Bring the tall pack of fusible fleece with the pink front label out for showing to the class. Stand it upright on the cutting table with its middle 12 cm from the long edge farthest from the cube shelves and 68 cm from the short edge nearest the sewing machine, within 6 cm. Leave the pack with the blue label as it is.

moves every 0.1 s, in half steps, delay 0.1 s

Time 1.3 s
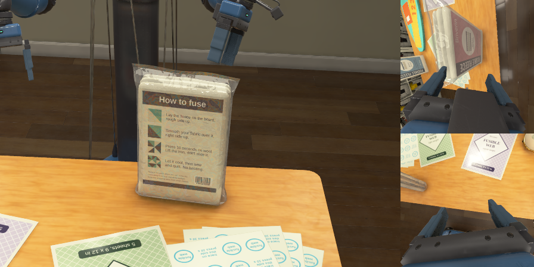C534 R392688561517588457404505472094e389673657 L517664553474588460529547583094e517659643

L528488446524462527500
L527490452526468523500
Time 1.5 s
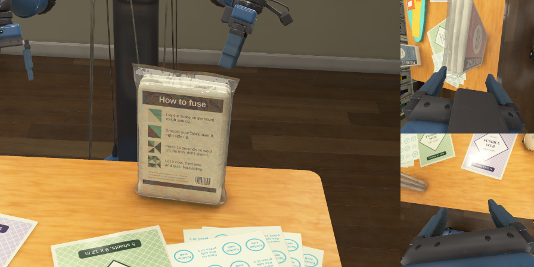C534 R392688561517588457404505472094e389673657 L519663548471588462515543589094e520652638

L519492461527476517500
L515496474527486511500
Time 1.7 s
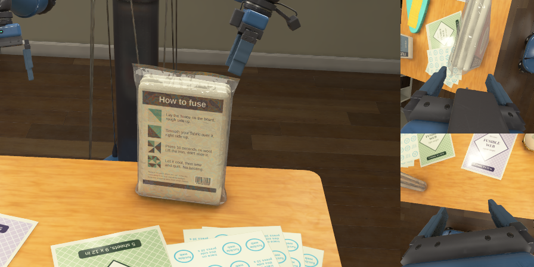C534 R392688561517588457404505472094e389673657 L523662542466589469497531595094e523643632

L508496487519494505500
hold
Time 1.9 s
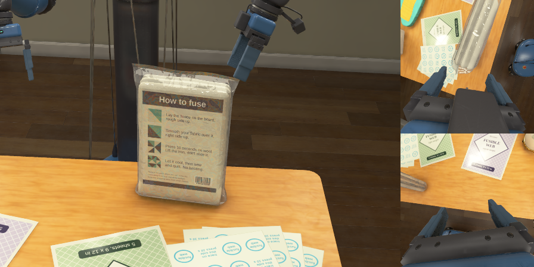C534 R392688561517588457404505472094e389673657 L524662539464590477492522597094e524633628

hold
L500498502500500500500
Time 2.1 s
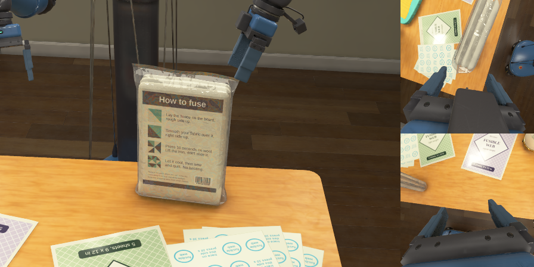C534 R392688561517588457404505472094e389673657 L524662539464591478491520598094e525629626

hold
L498504498
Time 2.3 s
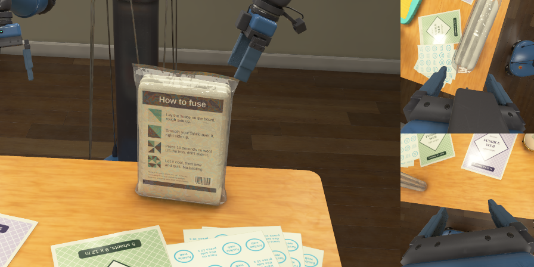C534 R392688561517588457404505472094e389673657 L524662539464591478491520598094e525629626

L489518492
L478532484
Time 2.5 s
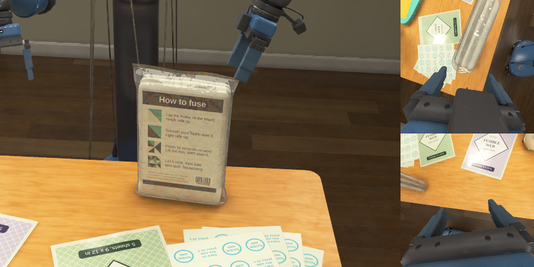C534 R392688561517588457404505472094e389673657 L524663539464591478491520598094e525629626

L471548483
L468560484
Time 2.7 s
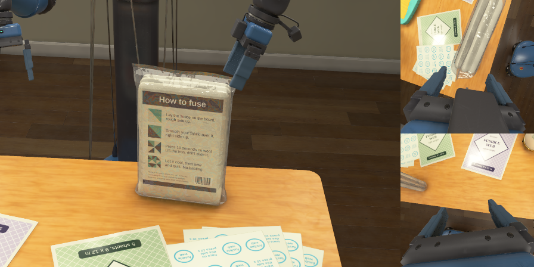C534 R392688561517588457404505472094e389673657 L521667537464591479491520598094e524628626

L472562489
L477554492
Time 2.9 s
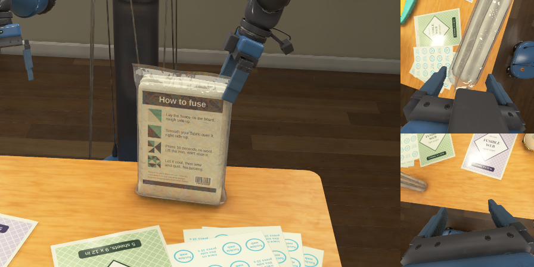C534 R392688561517588457404505472094e389673657 L518672535464591479491519598094e522628625

L483542495
L488532498500500500460
